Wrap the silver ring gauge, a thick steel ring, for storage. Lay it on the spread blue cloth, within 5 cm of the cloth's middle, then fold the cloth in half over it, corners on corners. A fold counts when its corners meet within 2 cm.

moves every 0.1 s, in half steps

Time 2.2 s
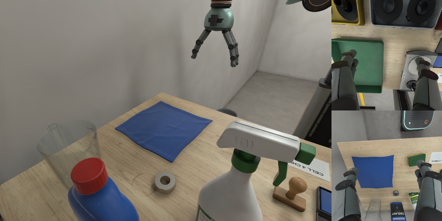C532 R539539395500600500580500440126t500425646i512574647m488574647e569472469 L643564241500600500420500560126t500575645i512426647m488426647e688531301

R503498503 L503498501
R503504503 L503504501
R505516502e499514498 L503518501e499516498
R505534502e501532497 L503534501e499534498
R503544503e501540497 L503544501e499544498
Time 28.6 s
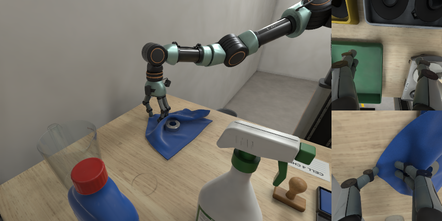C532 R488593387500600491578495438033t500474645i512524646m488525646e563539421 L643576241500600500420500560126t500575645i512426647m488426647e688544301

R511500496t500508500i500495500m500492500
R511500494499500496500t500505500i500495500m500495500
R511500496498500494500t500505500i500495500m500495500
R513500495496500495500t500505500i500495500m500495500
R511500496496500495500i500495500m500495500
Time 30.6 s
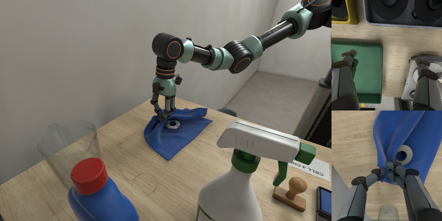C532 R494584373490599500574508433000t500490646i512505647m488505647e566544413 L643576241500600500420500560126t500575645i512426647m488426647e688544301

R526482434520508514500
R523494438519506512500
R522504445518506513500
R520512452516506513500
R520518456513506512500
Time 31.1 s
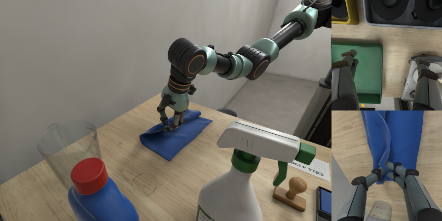C532 R499584357479596518567527431000t500490646i512505647m488505647e573543395 L643576241500600500420500560126t500575645i512426647m488426647e688544301

R517520459512504510500
R516524462512504510500
R515520466511504511500
R515518471510504509500
R509510484507502506500
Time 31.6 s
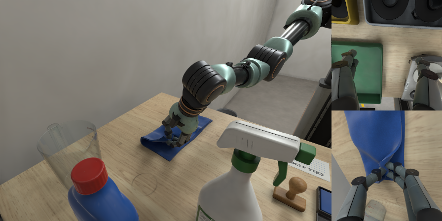C532 R502590347472591529562540432000t500490646i512504646m488505647e578540384 L643576241500600500420500560126t500575645i512426647m488426647e688544301

hold
R503498503
hold
hold
hold
hold
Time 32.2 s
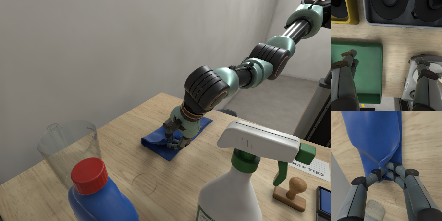C532 R502590346471591530561542433000t500490646i512504646m488505647e578539383 L643576241500600500420500560126t500575645i512426647m488426647e688544301

R503498503
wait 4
R500496506t500525486i500483491m500482490
R498492511t500516492i500491495m500490495
R494490513t500497498i500508499m500507499
R494492513t500499499i500505500m500505499
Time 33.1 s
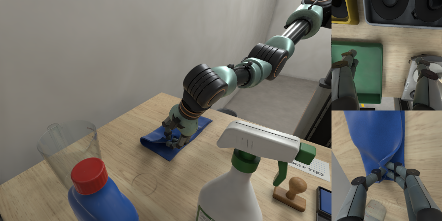C532 R501590348471591530561542433000t500490646i512506646m488506647e578539384 L643576241500600500420500560126t500575645i512426647m488426647e688544301

R494492513t500490500i500514501m500514500
R497490510t500480500i500522500m500523500
R506484493496500501500t500479500i500522500m500522500
R517476477493498505500t500487500i500513500m500513500
R523470466493498505500i500505500
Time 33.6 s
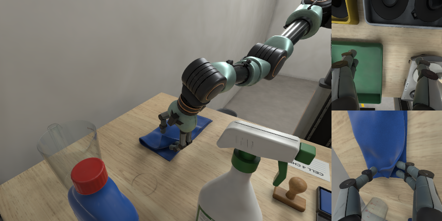C532 R501587347470591528561541432044t500469645i512530646m488530646e578540384 L643576241500600500420500560126t500575645i512426647m488426647e688544301

R523464466496498506500
R524444467502500506500
R529432474508502503500
R536430482510502503500
R545442489510502503500
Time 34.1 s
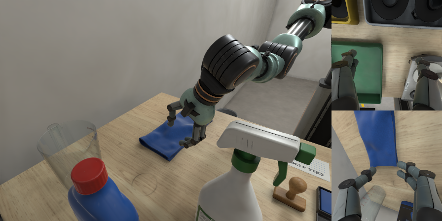C532 R507572338466589530559545433046t500468646i512531646m488531646e582536378 L643576241500600500420500560126t500575645i512426647m488426647e688544301

R545464494
R538482498502500499500
R524494502
R507498502502500499500
hold
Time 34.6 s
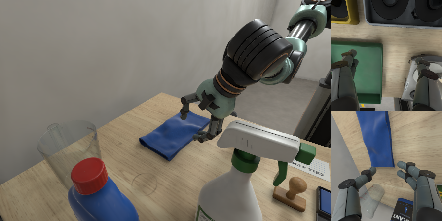C532 R515568337466588533559547434046t500468646i512531646m488531646e585539376 L643576241500600500420500560126t500575645i512426647m488426647e688544301

hold
hold
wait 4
R503498503
hold
hold
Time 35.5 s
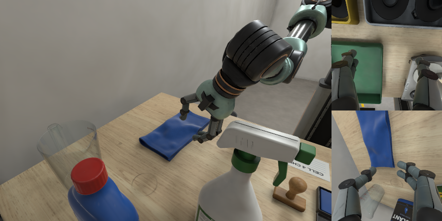C532 R515568337466588533559547435046t500468646i512531646m488531646e585539376 L643576241500600500420500560126t500575645i512426647m488426647e688544301

hold
hold
hold
hold
hold
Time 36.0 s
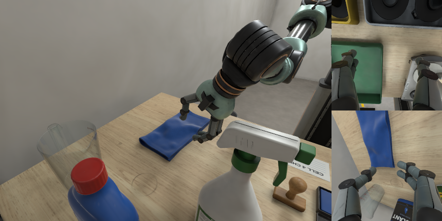C532 R515568337466588533559547435046t500468646i512531646m488531646e585539376 L643576241500600500420500560126t500575645i512426647m488426647e688544301

done
